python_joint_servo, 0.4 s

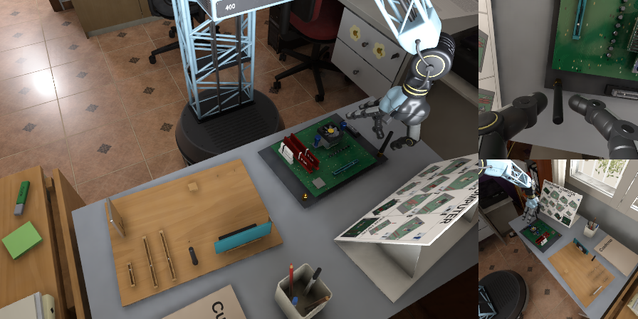R joints 7 54 29 90 -34 45 -154, 782 157 834, 0 0 -100, -98 -18 0, 26, tips 0 -26 176, 30 125 157, 0 23 178, -30 125 157. Torso joints 505. Camera 1146 -508 1552, -55 27 -79, 45 89 -1
arm.servo_j([0.126, 0.936, 0.512, 1.574, -0.592, 0.791, -2.683])
arm.gripper.move(0.026)
arm.move_thumb(0.000, -0.026, 0.176)
arm.move_index(0.030, 0.125, 0.157)
arm.move_middle(0.000, 0.023, 0.178)
arm.move_ring(-0.030, 0.125, 0.157)
torso.move(0.505)

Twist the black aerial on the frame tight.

arm.servo_j([0.126, 0.936, 0.511, 1.575, -0.591, 0.791, -2.680])
arm.gripper.move(0.015)
arm.move_thumb(0.000, -0.019, 0.176)
arm.move_middle(0.000, 0.018, 0.178)
